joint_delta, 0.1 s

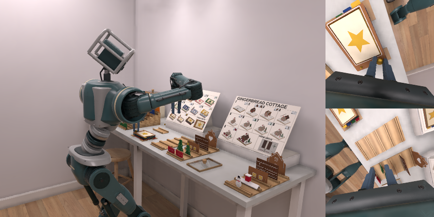R joints 106 30 -90 98 -76 96 -3, 443 -95 231, 0 0 -100, 95 -31 0, 28. L joints 53 60 -63 121 -107 95 -73, 374 250 42, -2 0 -100, -78 63 1, 18. Torso joints 352. Base. Camera -619 -1310 574, 61 77 -20, 79 -61 3

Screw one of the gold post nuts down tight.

L500500500500500500500511 B500500500
